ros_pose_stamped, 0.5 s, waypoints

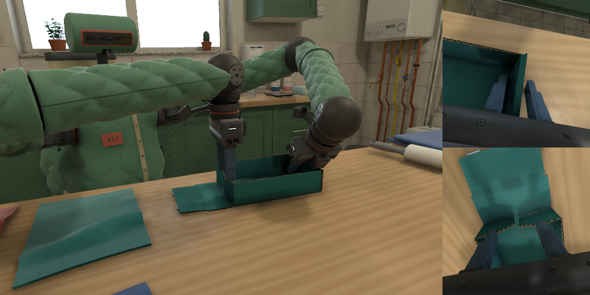R 630 9 61, 0 0 -100, -87 49 0, 60. L 699 205 26, -58 32 -75, 49 87 0, 29. Base. Camera 1061 -416 295, -69 66 -29, 70 72 -3
right_pose: {position: {x: 0.6301, y: 0.0092, z: 0.0612}, orientation: {x: 0.504, y: -0.864, z: 0.002, w: 0.000}}
right_gripper: {position: 0.0597}
left_pose: {position: {x: 0.6990, y: 0.2054, z: 0.0261}, orientation: {x: -0.234, y: -0.905, z: -0.090, w: 0.345}}
left_gripper: {position: 0.0286}
base: {forward: 0.0000, left: 0.0000, turn_left: 0.000}

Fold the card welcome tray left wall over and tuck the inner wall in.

right_pose: {position: {x: 0.6323, y: 0.0090, z: 0.0527}, orientation: {x: 0.503, y: -0.864, z: 0.001, w: -0.001}}
right_gripper: {position: 0.0602}
left_pose: {position: {x: 0.7025, y: 0.2025, z: 0.0534}, orientation: {x: -0.238, y: -0.906, z: -0.087, w: 0.339}}
base: {forward: 0.0001, left: 0.0000, turn_left: -0.001}
